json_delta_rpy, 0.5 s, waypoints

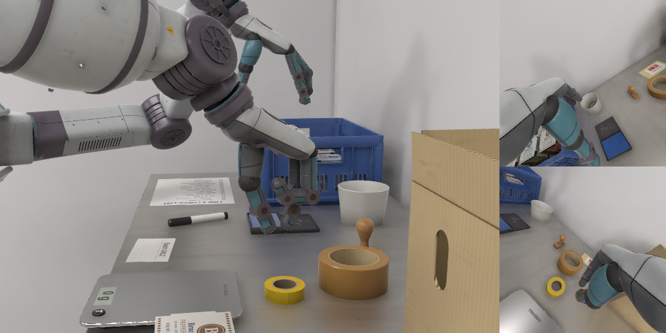R 714 -269 139, 3 1 -100, 97 25 3, 0, tips 22 43 153, 24 71 155, 8 54 93. L 753 133 278, 0 0 -100, -100 0 0, 119, tips 21 13 152, 30 -130 154, 6 -130 154. Camera 611 -990 361, 9 98 -20, 100 -9 -1

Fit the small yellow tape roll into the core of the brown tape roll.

{"right": {"position": {"x": 14.9, "y": 46.1, "z": -57.3}, "rotation": {"roll": 0.6, "pitch": -0.6, "yaw": 0.9}, "thumb": {"thumb_x": -0.3, "thumb_y": 7.5, "thumb_z": 0.0}, "index": {"index_x": 1.0, "index_y": -6.4, "index_z": 0.2}, "middle": {"middle_x": 0.0, "middle_y": 0.0, "middle_z": 0.4}}, "left": {"position": {"x": -0.1, "y": 0.0, "z": -0.1}, "rotation": {"roll": -0.1, "pitch": 0.0, "yaw": 0.0}}}
